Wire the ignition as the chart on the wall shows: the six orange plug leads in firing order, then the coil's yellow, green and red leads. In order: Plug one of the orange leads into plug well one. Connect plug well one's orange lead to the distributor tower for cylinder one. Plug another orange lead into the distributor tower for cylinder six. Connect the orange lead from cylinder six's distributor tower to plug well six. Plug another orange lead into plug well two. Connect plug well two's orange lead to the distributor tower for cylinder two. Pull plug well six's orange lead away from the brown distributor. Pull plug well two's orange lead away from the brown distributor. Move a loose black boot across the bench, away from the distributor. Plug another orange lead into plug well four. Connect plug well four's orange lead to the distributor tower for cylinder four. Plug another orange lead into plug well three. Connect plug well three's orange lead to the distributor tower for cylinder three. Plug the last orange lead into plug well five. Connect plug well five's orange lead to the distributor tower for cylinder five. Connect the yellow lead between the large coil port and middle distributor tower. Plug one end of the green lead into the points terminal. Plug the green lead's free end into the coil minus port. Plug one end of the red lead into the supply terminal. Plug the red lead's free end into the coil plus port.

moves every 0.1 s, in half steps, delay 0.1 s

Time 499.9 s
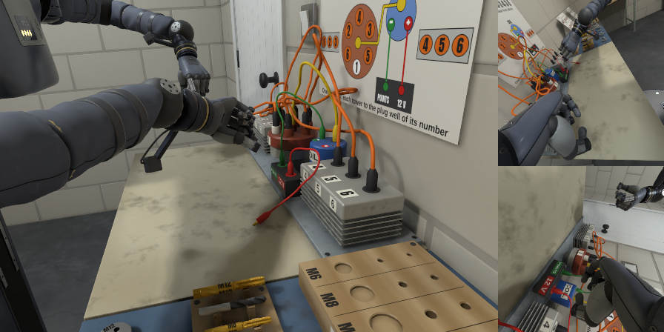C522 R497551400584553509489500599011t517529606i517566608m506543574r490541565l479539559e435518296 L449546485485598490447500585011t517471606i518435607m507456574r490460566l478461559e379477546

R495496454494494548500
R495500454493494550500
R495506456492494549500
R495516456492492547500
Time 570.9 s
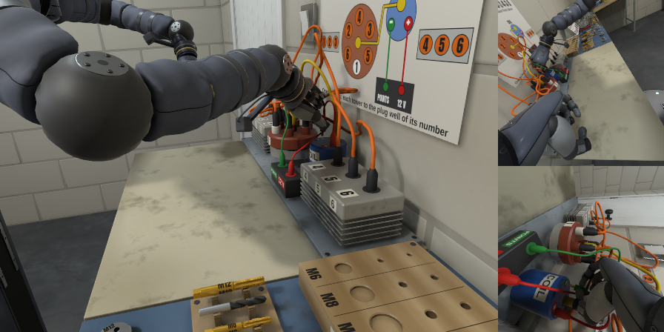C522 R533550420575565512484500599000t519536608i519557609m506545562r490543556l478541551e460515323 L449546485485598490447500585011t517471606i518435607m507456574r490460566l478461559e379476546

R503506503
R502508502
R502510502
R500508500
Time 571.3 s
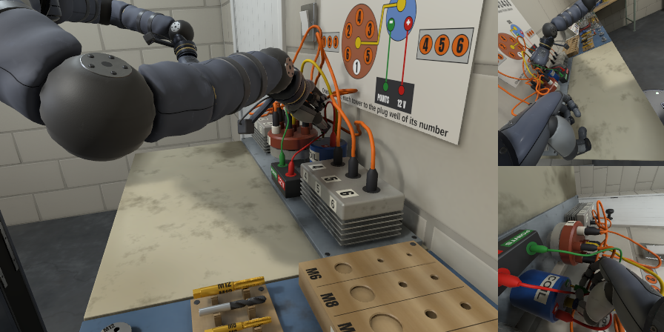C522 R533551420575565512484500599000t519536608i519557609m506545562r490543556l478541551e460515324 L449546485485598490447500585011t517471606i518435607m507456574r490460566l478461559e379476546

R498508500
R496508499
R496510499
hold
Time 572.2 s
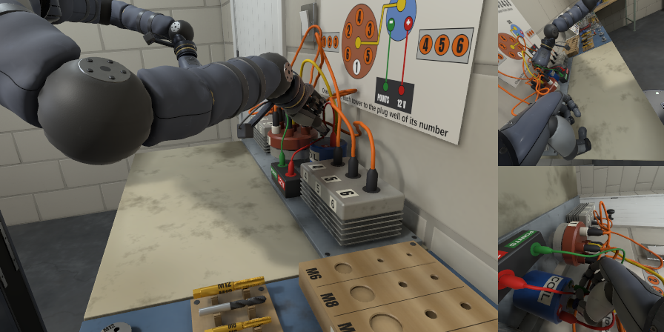C522 R533552420576564512484500599000t519536608i518557609m506545562r490543556l478541551e460516324 L449546485485598490447500585011t517471606i518435607m507456574r490460566l478461559e379476546

R498506502
R495506503
hold
R494508501
R496508499
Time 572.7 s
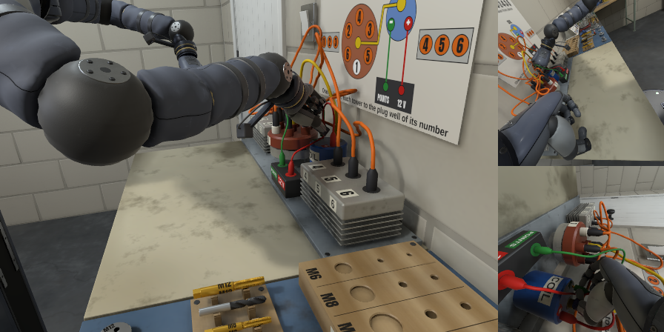C522 R532552420576564512484500599000t519536608i518557609m506545562r490543556l478541551e459516323 L449546485485598490447500585011t517471606i518435607m507456574r490460566l478461559e379476546

R498510498
R500510500
R500512500
R500512502
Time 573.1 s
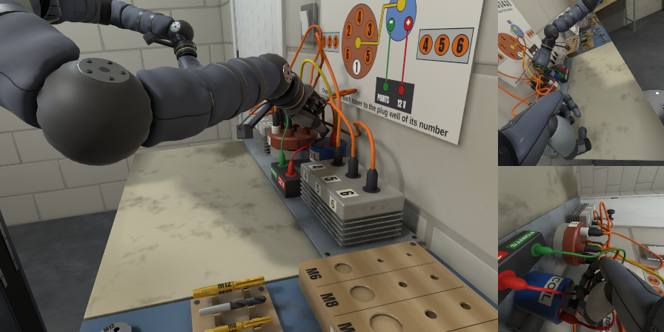C522 R533552420576564512484500599000t519536608i518557609m506545562r490543556l478541551e459516324 L449546485485598490447500585011t517471606i518435607m507456574r490460566l478461559e379476546

R498514502
hold
R500514500
hold
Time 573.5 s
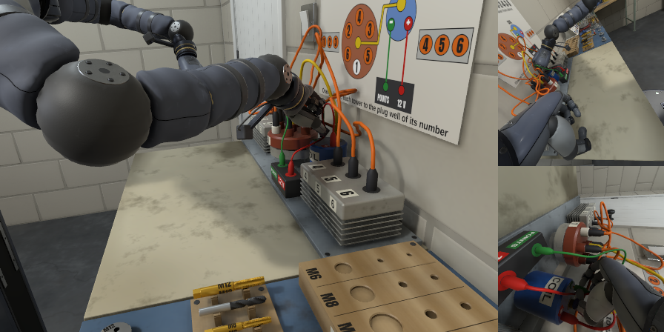C522 R533553420576564512484500599000t519536608i518557609m506545562r490543556l478541551e459516324 L449546485485598490447500585011t517471606i518435607m507456574r490460566l478461559e379476546

hold
R500512502
R499512506
R497514503
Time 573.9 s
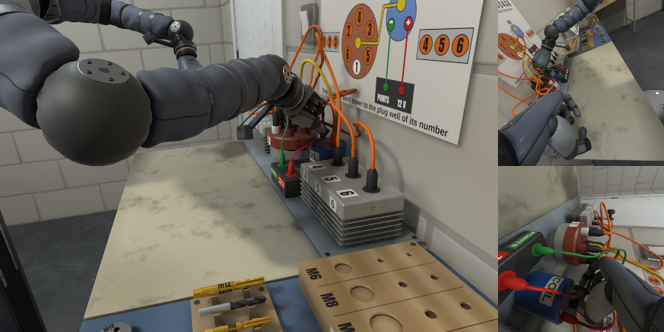C522 R533553420576564512484500599000t518536608i518557609m506545562r490543556l478541551e459516324 L449546485485598491447500585011t517471606i518435607m507456574r490460566l478461559e379476546

R496514501
R498516500
R500516498
R502516500
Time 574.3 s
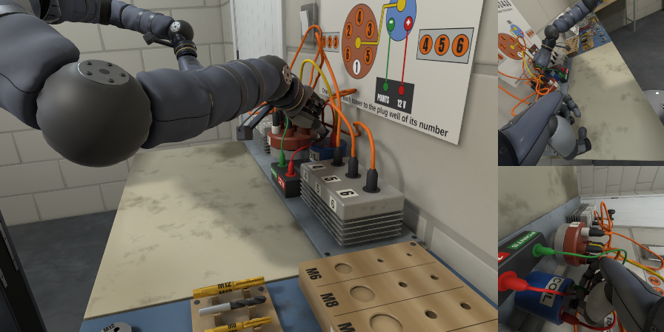C522 R532553420576564512484500599000t518536608i518557609m506545562r490543556l478541551e459516324 L449546485485598490447500585011t517471606i518435607m507456574r490460566l478461559e379476546

R502516502
hold
R499518504
R498516502
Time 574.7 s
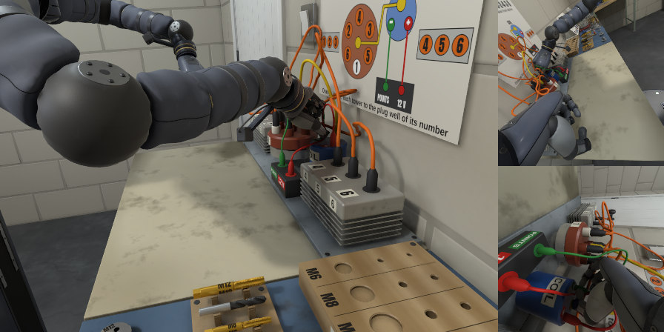C522 R533554420576564512484500599000t518536608i518557609m506545562r490543556l478541551e459516324 L449545485485598491447500585011t517471606i518435607m507456574r490460566l478461559e379476546

R496518499
R498518500
R500518500
hold
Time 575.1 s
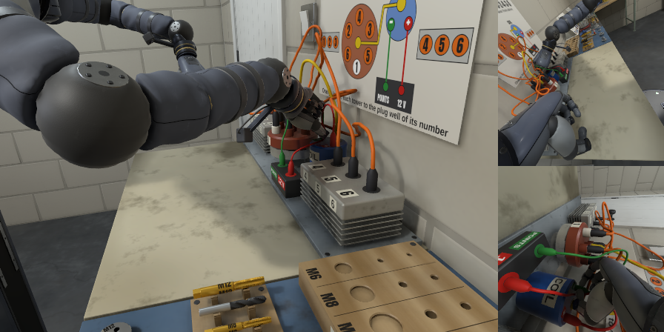C522 R532554420576564512484500599000t518536608i518557609m506545562r490543556l478541551e459517324 L449546485485598490447500585011t517471606i518435607m507456574r490460566l478461559e379476546

hold
R502506500
R502496498
R502494498
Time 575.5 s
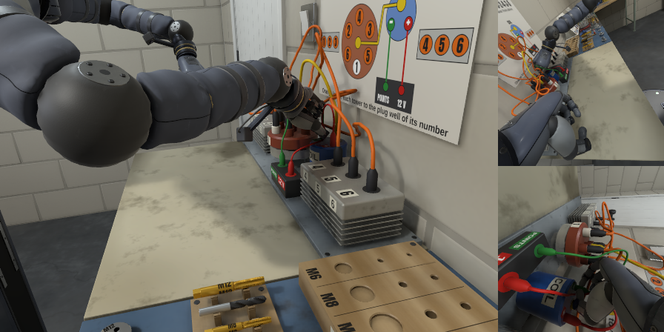C522 R532554420575565512484500599000t518536608i519557609m506545562r490543556l478541551e459516324 L449546485485598490447500585011t517471606i518435607m507456574r490460566l478461559e379476546

hold
hold
R500498500t503526481i505477482
R500500500t502520487i504483487m500499503r500499502l500500501
R500502500t500506494i501496495m500499506r500498505l500499503
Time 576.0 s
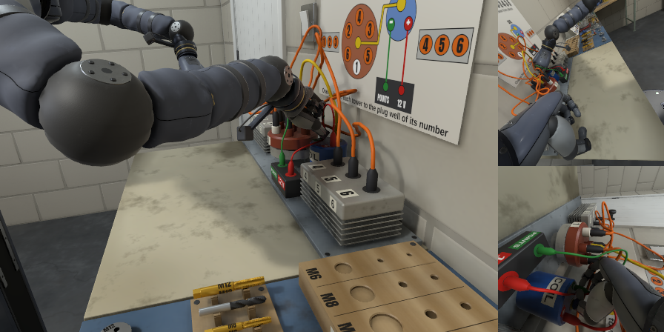C522 R533554420575565512484500599000t519536608i519557609m506545562r490543556l478541551e459516324 L449546485485598490447500585011t517471606i518435607m507456574r490460566l478461559e379476546

R498502500t499496499i499505498m500498508r500496507l501498507
R490498498t499494500i499506499m500500507r500498508
R481496494t499493501i499506500m500500505r500499506l501499504
R478496489t499497500i499505501m499500505r500500504l500500502
